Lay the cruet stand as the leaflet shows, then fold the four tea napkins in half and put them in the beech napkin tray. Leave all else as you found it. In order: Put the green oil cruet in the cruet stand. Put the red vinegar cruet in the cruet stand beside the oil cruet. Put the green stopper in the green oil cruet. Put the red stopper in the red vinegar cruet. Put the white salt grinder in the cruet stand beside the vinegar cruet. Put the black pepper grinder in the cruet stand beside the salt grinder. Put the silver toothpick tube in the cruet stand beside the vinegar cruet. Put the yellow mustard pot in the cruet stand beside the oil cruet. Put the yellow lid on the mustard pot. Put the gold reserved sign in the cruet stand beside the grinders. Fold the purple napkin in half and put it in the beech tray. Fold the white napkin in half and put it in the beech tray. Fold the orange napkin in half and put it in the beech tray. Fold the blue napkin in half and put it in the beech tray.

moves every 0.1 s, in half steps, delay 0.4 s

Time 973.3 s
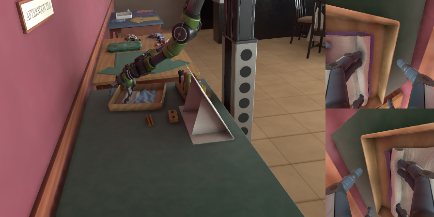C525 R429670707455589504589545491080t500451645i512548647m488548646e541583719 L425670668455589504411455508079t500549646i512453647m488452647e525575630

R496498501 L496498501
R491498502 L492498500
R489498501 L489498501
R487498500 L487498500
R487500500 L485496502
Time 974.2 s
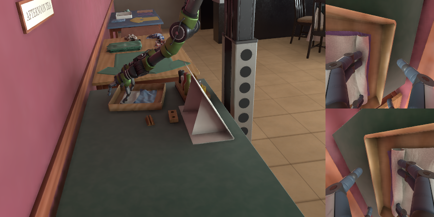C525 R426670707455589504589545491080t500451645i512548647m488548646e539583719 L422670668455589504411455508079t500549646i512453647m488452647e521573632

R489498501 L487496500
R491498502 L492498500
L496498499
R498498499
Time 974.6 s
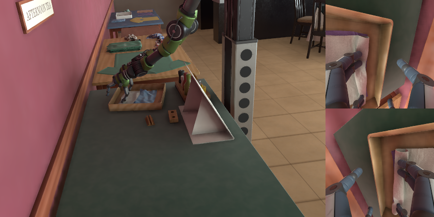C525 R424671707455589504589545491080t500451645i512548647m488548646e536582718 L420670669455589504411455508079t500549646i512453647m488452647e517571633

hold
hold
hold
hold
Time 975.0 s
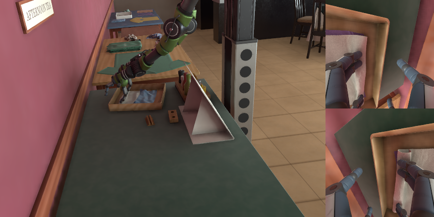C525 R422670708455589504589545491080t500451645i512548647m488548646e535582718 L418670669455589504411455508079t500549646i512453647m488452647e515569634

hold
hold
L502496499
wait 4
R502494499 L502496499
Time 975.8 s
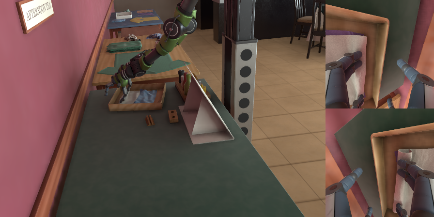C525 R422670707455589504589545491080t500451645i512548647m488548646e534582718 L418670669455589504411455508079t500549646i512453647m488452647e515569634

R504490499 L502494499
R509484498 L503490497
R514480496 L504488495
R520480496 L502484492
R527486493 L504482493
R531496494 L505482491501500498500
